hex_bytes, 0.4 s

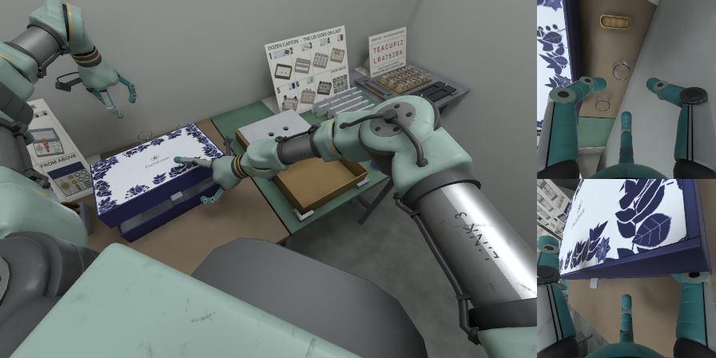R -193 509 378, -78 60 16, 59 80 -13, 116, tips 0 -99 138, 40 28 147, -44 26 147. L -481 397 602, -11 98 16, -97 -14 19, 65, tips 0 40 146, 35 -20 146, -35 -21 146. Base. Head 22 52. Camera 603, 0 80 61, 100 0 0

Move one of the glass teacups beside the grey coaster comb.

8008008008008008002F08008008008008008008008008007BE770B2983B8096AB89C800800800800800800800800800800800800800800
